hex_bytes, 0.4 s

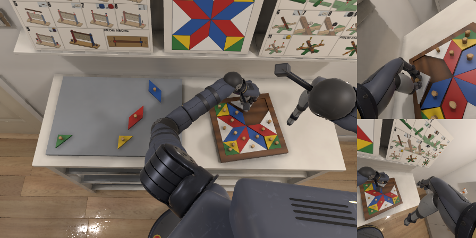R 338 592 312, 0 100 0, 65 0 76, 96, tips 15 -12 123, 21 106 124, 4 106 125, -13 107 122, -28 104 102. L 323 998 538, 0 100 0, -95 0 -32, 6, tips 15 -35 124, 24 -54 125, 6 -59 125, -10 -40 63, -22 -39 57. Base. Camera 1057, 2 91 41, 100 -3 0

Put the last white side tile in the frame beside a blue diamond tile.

8008008008008008000008008008008008008008008008008008008008008008007E67FF852800800800FFF800800800800800800800800800800800800800800800800800800
